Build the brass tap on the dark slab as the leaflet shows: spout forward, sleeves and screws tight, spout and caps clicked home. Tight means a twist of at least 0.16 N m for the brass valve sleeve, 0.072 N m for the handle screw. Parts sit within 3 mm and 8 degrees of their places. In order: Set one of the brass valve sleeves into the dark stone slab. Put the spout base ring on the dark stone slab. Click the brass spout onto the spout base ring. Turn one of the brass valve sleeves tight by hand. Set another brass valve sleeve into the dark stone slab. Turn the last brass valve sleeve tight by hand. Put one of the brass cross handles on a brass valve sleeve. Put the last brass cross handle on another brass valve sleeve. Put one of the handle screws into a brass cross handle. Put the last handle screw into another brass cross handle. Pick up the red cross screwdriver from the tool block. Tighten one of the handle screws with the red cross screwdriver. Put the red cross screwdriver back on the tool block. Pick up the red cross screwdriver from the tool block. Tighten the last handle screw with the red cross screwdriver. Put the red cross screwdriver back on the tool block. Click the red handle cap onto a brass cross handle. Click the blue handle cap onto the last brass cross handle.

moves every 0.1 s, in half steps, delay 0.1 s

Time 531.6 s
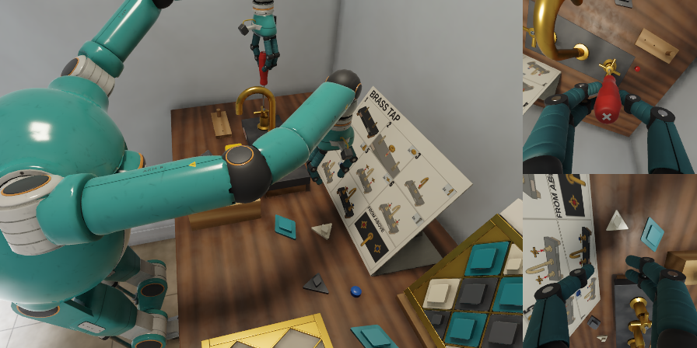C540 R539634407500600500402500478044t500469646i512530647m488530647e489585352 L499599498500600500433500574017t500518645i512482646m488484646e426550510

hold
hold
hold
L499500503
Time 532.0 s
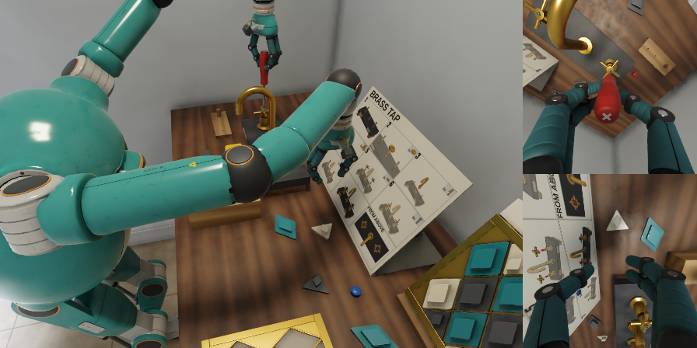C540 R539634407500600500402500478044t500469646i512530647m488530647e489585352 L499599498499600500426500568017t500518645i512482646m488484646e427549510

hold
L499500503
hold
L500500500
L502502499
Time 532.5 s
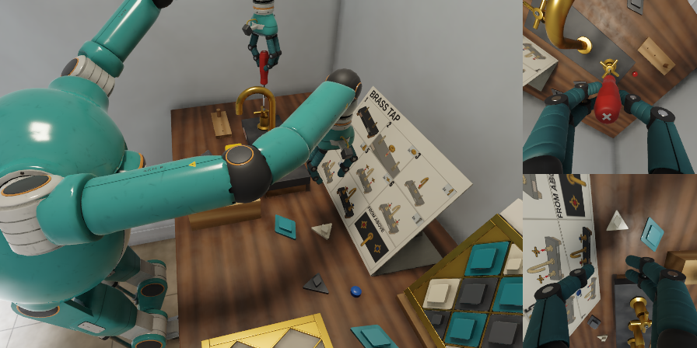C540 R539634407500600500402500478044t500469646i512530647m488530647e489585352 L499599498499600500426500568017t500518645i512482646m488484646e426550510

L502504499
L500504500
L498504501
L498506501
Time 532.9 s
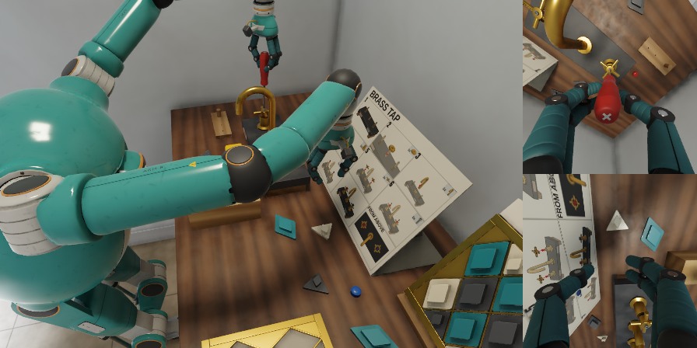C540 R539634407500600500402500478044t500469646i512530647m488530647e489585352 L499600498499600500426500568017t500518645i512482646m488484646e426550510

L500506500
L500506500
L500508500
L500508500
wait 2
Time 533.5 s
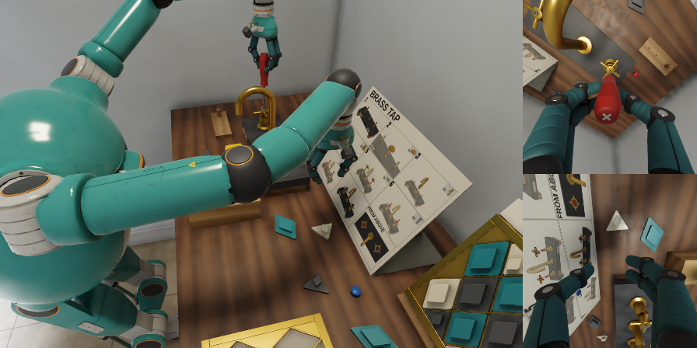C540 R538634407500600500402500478044t500469646i512530647m488530647e489585352 L499601498500600500426500568017t500517645i512482646m488484646e426550510

L500508500500522500500
L498508501500548500500
L498508501501574502500
L498508501501594502500
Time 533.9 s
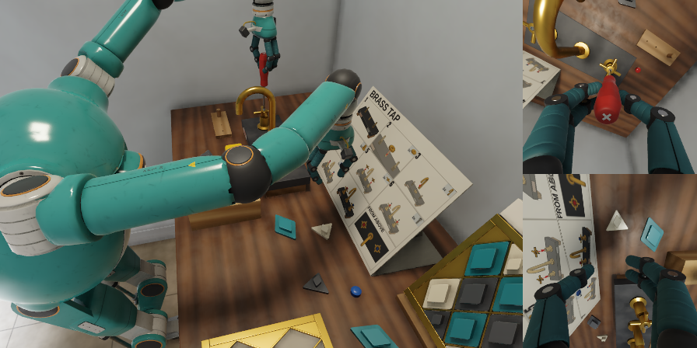C540 R538634407500600500402500478044t500469646i512530647m488530647e489585352 L499601498500600500452500588017t500517645i512482646m488484646e426551511

L501508502498604501500e501508506
L501508502498606501500
L498508501500606500500
L498508501500606500500
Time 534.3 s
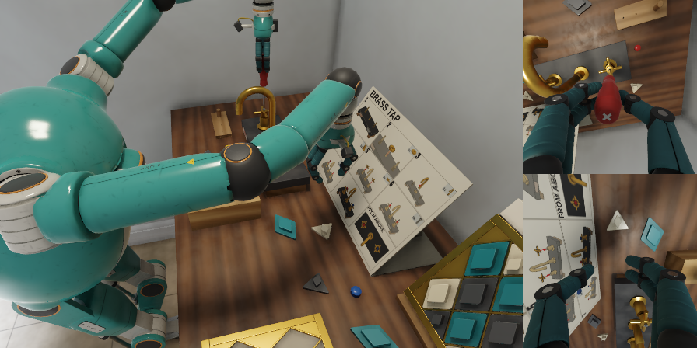C540 R538634407500600500402500478044t500469646i512530647m488530647e489585353 L499601498500600500527500596017t500517645i512482646m488484646e427553512

L500506500500608500500
L501508502500608500500
L500508500500606500500e501506502
L498508501501606502500
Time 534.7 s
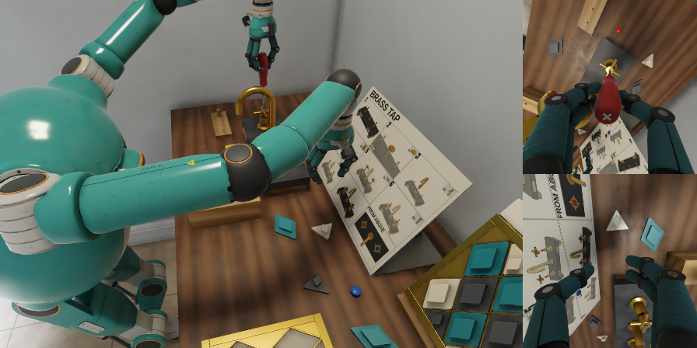C540 R539634407500600500402500478044t500469646i512530647m488530647e489585352 L499601498500600499588500548017t500517645i512482646m488484646e427555513

L498508501501606502500
L501508502500608500500
L501508502500606500500
L499508503498606501500e502508503
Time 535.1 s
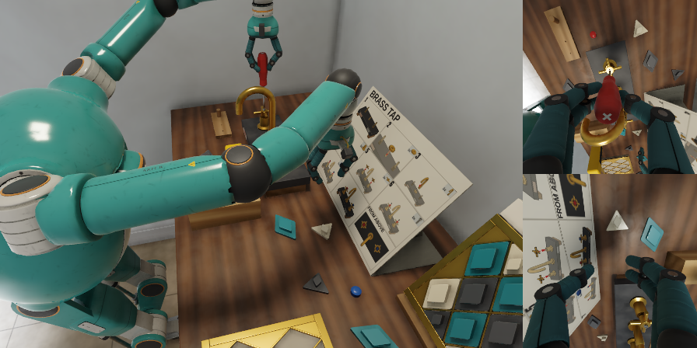C540 R538634407500600500402500478044t500469646i512530647m488530647e489585352 L499601498500600500596500471017t500517645i512482646m488484646e428557514

L499508503498606501500
L501508502500606500500
L501508502500606500500
L500508500500606500500
